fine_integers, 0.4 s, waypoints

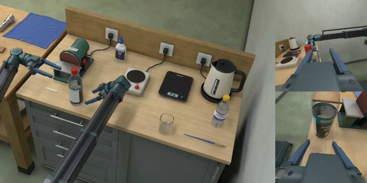R 912 -30 75, -1 73 -69, 100 1 -1, 80. L 858 139 240, -15 -99 1, -99 15 0, 60. Camera -232 -585 1397, 69 18 -71, 33 -94 8
91246,-3039,7472,-17327,-17413,-7401,8000,85829,13940,23960,10929,-12723,11066,5979

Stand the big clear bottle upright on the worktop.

91286,-3835,7403,-17318,-17425,-7407,8000,85834,13944,23927,10914,-12709,11070,5979
